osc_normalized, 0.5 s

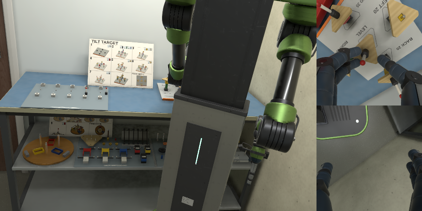R 129 -221 758, 20 0 -98, 98 0 20, 126, tips 0 -75 146, 12 74 147, -12 74 147. L 606 306 1001, -3 -6 -100, 36 93 -7, 27, tips 0 23 146, 12 -22 147, -12 -22 147. Base. Camera -1010 -96 1509, 86 28 -42, 36 -93 12

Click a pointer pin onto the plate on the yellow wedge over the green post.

[0.000, 0.000, 0.000, 0.000, 0.000, 0.000, -1.00, 0.000, 0.000, 0.000, 0.000, 0.000, 0.000, 0.000, 0.000, 0.000, -0.003, -0.001, 0.187, 0.000, 0.000, 0.000, 0.57, 0.000, 0.000, 0.000, 0.000, 0.000, 0.000, 0.000, 0.000, 0.000, 0.000, 0.000, 0.000]
